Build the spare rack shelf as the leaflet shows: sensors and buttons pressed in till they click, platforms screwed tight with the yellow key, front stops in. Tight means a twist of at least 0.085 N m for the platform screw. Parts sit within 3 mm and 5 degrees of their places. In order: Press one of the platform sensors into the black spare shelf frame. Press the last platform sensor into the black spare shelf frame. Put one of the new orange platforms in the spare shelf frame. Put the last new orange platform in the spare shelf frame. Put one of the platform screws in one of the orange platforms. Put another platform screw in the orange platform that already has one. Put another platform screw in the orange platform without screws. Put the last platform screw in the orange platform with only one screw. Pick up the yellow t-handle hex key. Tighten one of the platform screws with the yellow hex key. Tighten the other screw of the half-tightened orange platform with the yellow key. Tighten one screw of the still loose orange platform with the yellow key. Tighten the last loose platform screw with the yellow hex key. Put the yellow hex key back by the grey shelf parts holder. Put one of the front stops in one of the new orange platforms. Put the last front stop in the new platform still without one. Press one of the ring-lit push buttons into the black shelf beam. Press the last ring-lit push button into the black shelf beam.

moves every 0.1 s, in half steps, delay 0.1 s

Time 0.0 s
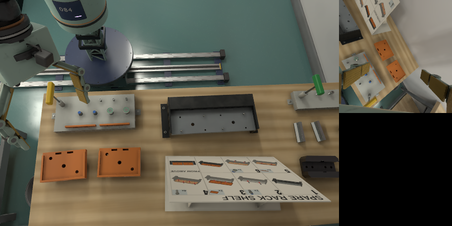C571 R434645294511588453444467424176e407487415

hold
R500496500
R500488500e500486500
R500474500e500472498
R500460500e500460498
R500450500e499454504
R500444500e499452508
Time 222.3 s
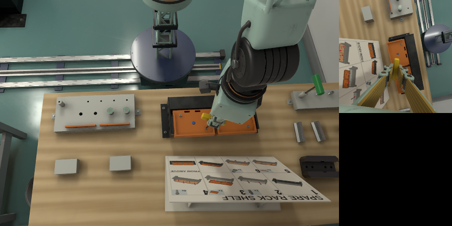C571 R544666305500600500522500598017e531485372

R502500500500414500500
R500500500500414500500
R500500502498414500500
R500500500500414500500
R500498500500416500500
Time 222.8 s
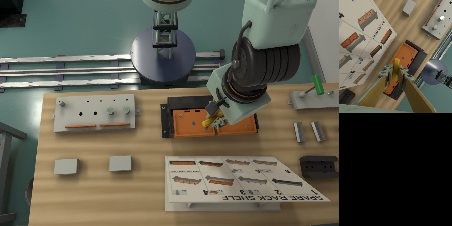C571 R544666305500600500447500585017e531485372

R500500500500426500500
R500508500500456500500
R500512500500484500500
hold
hold
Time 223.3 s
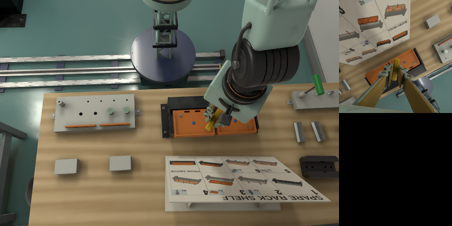C571 R544666305500600501416500555017e532486372

R502502500
R502498500
hold
R500500500500506500500
R500504498500534500500
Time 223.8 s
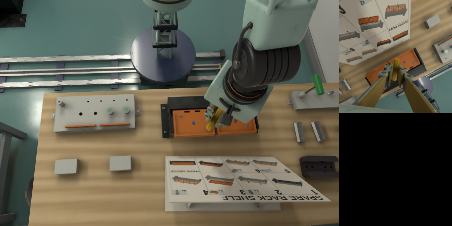C571 R544666305500600500417500555017e532486372

R500508500500566500500
R500504500500582500500
R500504502500584500500
R498504502500584498500
R498504502500586498500
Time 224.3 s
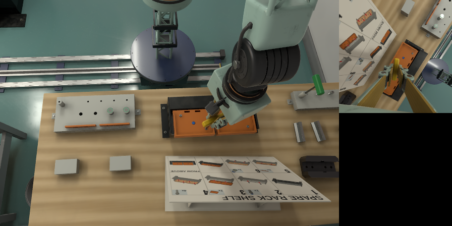C571 R544667305500600500463500593017e532486372

R500504502500586500500
R500504500502568500500
R500504500502534500500
hold
R500504500
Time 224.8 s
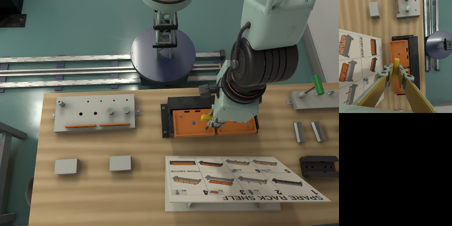C571 R544667305500600500516500599017e531486372

hold
R500504498502518500500
R500504500500552500500
R500504500500576500500
R500504500500584500500
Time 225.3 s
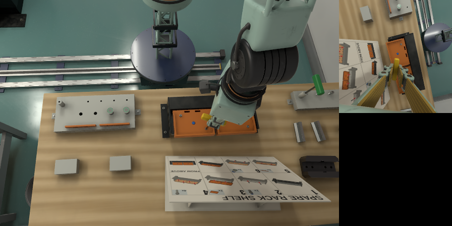C571 R544667305500600500539500592017e531486372

R500504498502584500500
R500504500500586500500
R500504502500586500500
R499504504498580500500
R500504500502552500500
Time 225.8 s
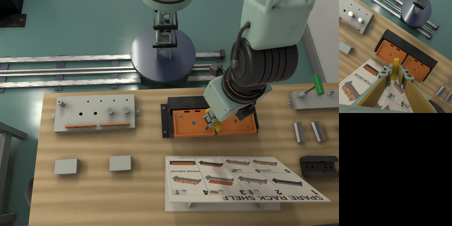C571 R544667305500600499592500540017e531486372

R500504498
hold
hold
R500492502498500500500
R500484500500494500500
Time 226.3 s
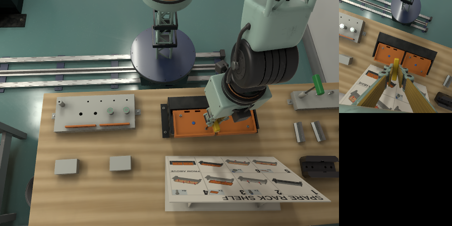C571 R544667305500600500597500526017e531486372

R500480500500466500500
R500486502500434500500
R500494502500418500500
R500498498502416500500
R501500496502414500500
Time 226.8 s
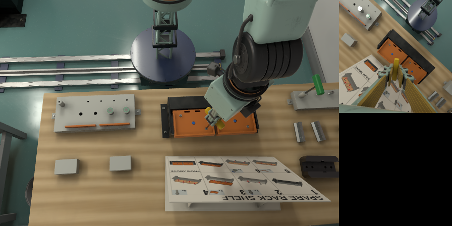C571 R544663305500600500575500566017e531484374

R500500500500414500500
R500500502498416500500
R500500502498434500500
R500500498500466500500
hold
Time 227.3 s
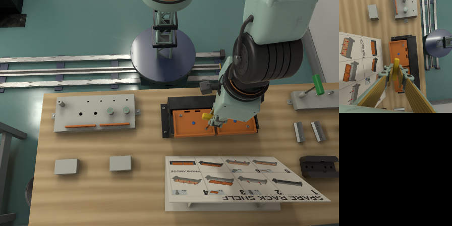C571 R544664305500600500516500599017e531484374

hold
R500500500500500500500
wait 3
R500502500500468500500
R500502500500436500500
R500502500500422500500
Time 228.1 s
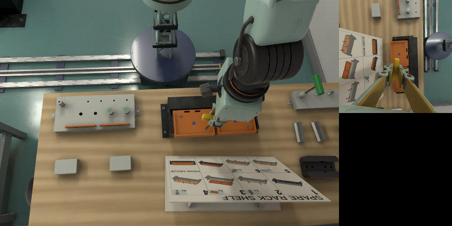C571 R544663305500600500508500600017e531484374

R500502500500424500500
R500502500500424500500
R500502500500424500500
R500500500500424500500
R500502500500422500500
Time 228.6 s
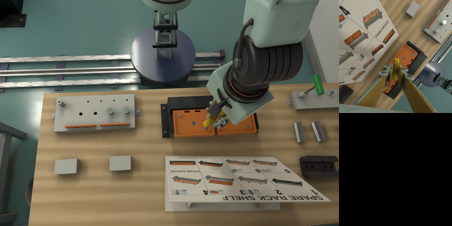C571 R544664305500600500442500581017e531485373

R502502500500422500500
R502502500500424500500
R500500500500424500500
R500502500500428500500
R498502500500454498500
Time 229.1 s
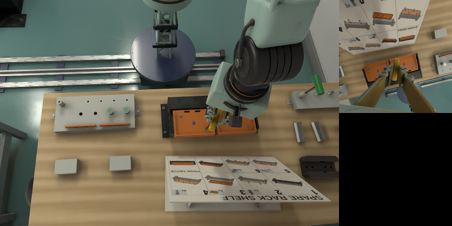C571 R544664305500600500403500525017e532485373

R498502500500482498500
hold
hold
hold
R500502500
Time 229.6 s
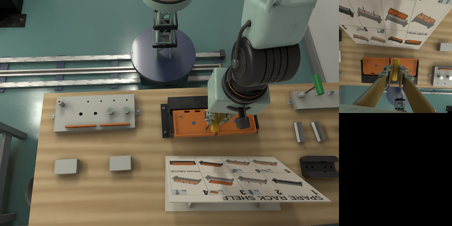C571 R544665305500600500400500504017e531485373

R500504500500498500500
R500510500
R498514500500504500500
R502510500500528502500
R502504500500548502500
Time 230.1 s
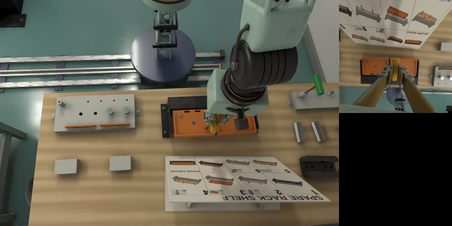C571 R544667304500600501400500506017e531486372

R500504502498538500500
R498504502
R498504500500502498500
hold
R500504498502506502500
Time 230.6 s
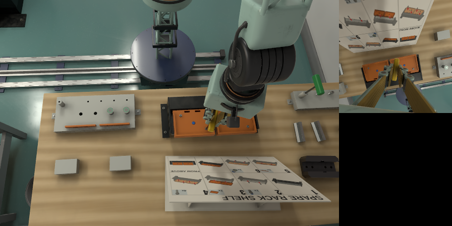C571 R544667305501600500404501527017e531486372

R502504500500534502500
R499504504498566500500
R500502500500582500500
R500502500500586500500
R500500500502586500500
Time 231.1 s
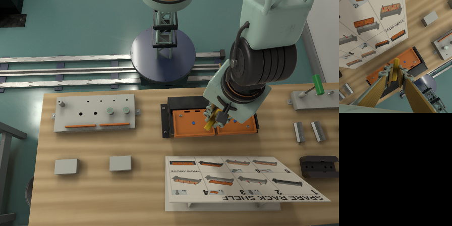C571 R544667305500600500426500567017e531486372

R498500502500584500500
R498500500500584500500
R500500498502566500500
R500500498502534502500
R500500502
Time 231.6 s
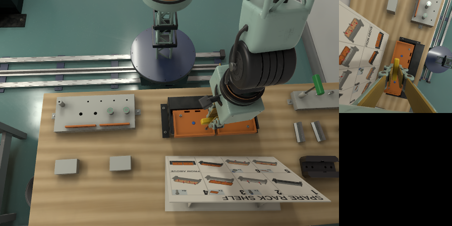C571 R544667305500600501485499599017e531486371

hold
hold
hold
R502500500502534502500
R502500500502570502500
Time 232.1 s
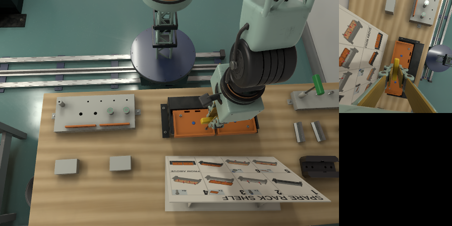C571 R544667305500600500487500599017e531486372

R500500502500586500500
R498500502500586498500
R498500502500586498500
R500500500502586500500
R502500498503586505500
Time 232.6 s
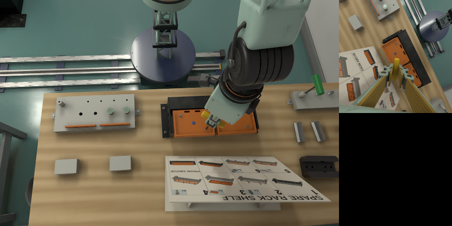C571 R544667305501600500560500580017e531486372

R500500500502586502500
R500500500500586502500
R498500502498586500500
R498500502500586500500
R500500500500586502500
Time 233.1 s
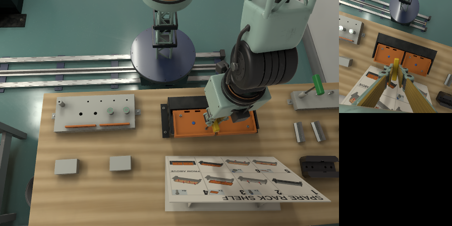C571 R544667305500600501599500515017e531486371

R500500502500586502500
R500500498502586502500
R500500500500586502500
R500500500500586502500
R500500500500586502500
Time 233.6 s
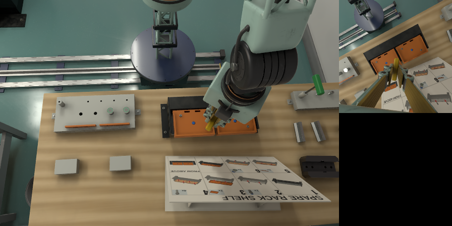C571 R544667305500600501581500441017e531487371

R498500500500586502500
R500500500500586502500
R498500502500586502500
R500500502499586504500
R498500500502586502500
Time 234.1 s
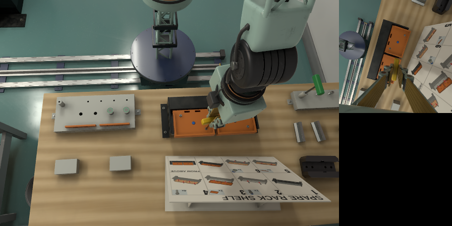C571 R544667305500600500516500401017e531486372

R500500500502586502500
R498500500502588502500
R498500502500588502500
R498500502500586502500
R498500500502586502500
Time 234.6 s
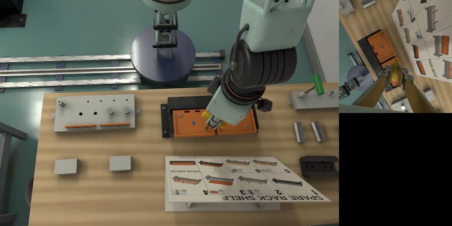C571 R544667305501600500442500419017e531486372

R500500498504586503500
R500498498504568503500
R500492502500528502500
R499488504498484502500
R500488502500446500500
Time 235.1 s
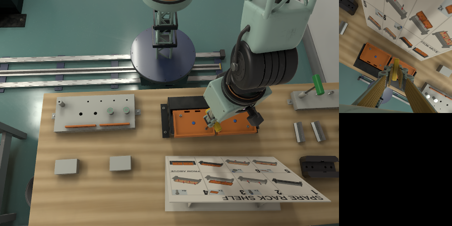C571 R544667305500600500410500456017e531486371

R500490500502424500500
R500500498502416500500
R500502500502414500500
R500498502500416500500
R502500500500416500500
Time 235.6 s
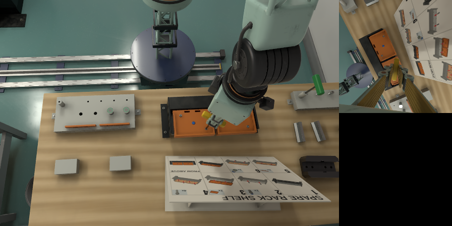C571 R544666305500600501459501409017e532486372

R502500500500416500500
R500500500500416500500
R498500500500416498500
R498498500500416498500
R498500500500414498500
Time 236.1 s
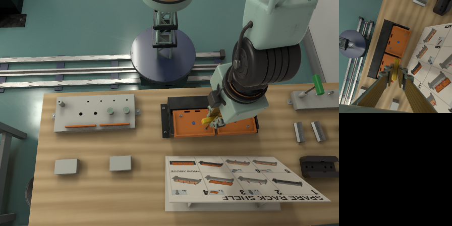C571 R544666305500600500533500406017e532485372

R500500502500414500500
R500500500500414500500
R500498500500416500500
R500498500500416500500
R500500500500414500500
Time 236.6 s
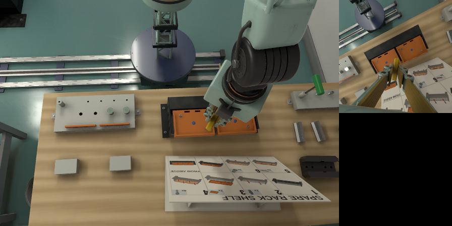C571 R544666305500600500590500455017e531485372

R500500500500414500500
R500500500500414500500
R500500500500416500500
R500500500500416500500
R500500500500414500500
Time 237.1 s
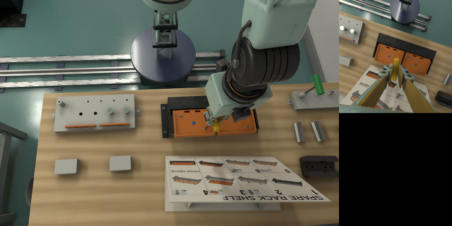C571 R544666305500600500595500531017e531485372

R500500500500414500500
R500500500500414500500
R500500500500414500500
R500500500500414500500
R500498498500416500500
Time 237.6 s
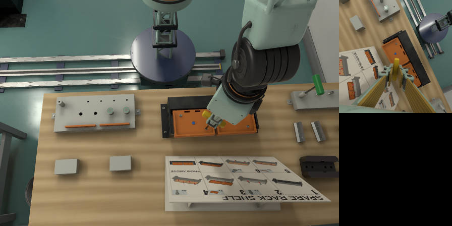C571 R544666305500600500546500589017e531485372

R500500498500416500500
R500500500500414500500
R500500500500414500500
R500498500500414500500
R500498500500414500500
